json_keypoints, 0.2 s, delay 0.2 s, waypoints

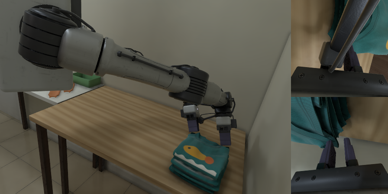R 669 -245 90, -8 -54 -84, 75 52 -41, 22. L 591 -129 89, -3 -58 -81, -74 -53 41, 22. Base. Camera 59 -695 533, 40 83 -40, 92 -38 12
{"right": {"points": [678.5, -179.9, 190.2, 653.2, -255.8, 98.3, 684.5, -233.9, 81.2]}, "left": {"points": [595.6, -59.0, 186.5, 575.7, -140.3, 97.9, 607.2, -117.9, 80.5]}, "base": [0.0, 0.0, 0.000]}

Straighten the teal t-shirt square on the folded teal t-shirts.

{"right": {"points": [679.7, -178.8, 204.0, 661.2, -247.2, 105.0, 693.8, -224.5, 92.0]}, "left": {"points": [598.4, -56.1, 198.0, 584.7, -131.0, 102.9, 617.6, -107.9, 89.4]}}
